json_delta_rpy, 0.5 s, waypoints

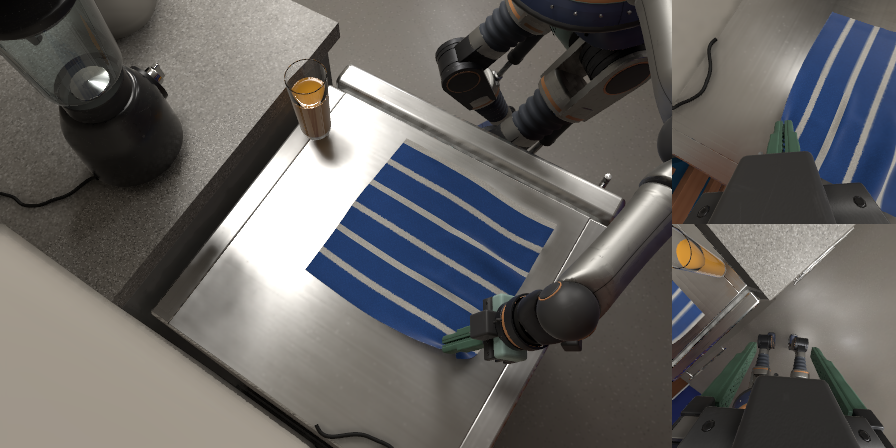R 410 16 256, 0 0 -100, 0 -100 0, 80. L 424 664 32, 49 -13 -86, -26 -97 0, 1. Camera 550 845 941, 0 -41 -91, -98 19 -9

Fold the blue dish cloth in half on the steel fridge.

{"right": {"position": {"x": 0.1, "y": 0.0, "z": 0.0}}, "left": {"position": {"x": -23.2, "y": -25.1, "z": 33.6}, "rotation": {"roll": 2.7, "pitch": -0.6, "yaw": -9.4}, "grip": 0.00}}
